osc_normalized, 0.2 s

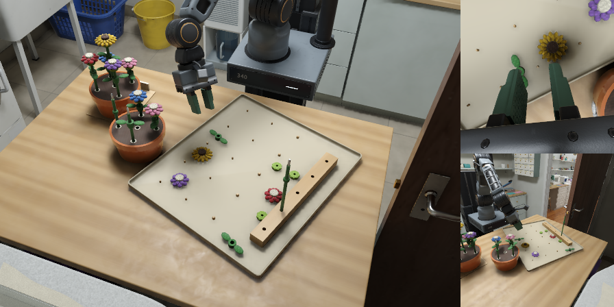R 546 -37 143, 30 36 -88, 78 -63 0, 28. Base. Camera 1383 331 898, -66 -23 -71, -34 94 2

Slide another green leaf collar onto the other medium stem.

[-0.100, 0.114, -0.219, 0.024, -0.020, 0.154, 0.41, 0.000, 0.000, 0.000]
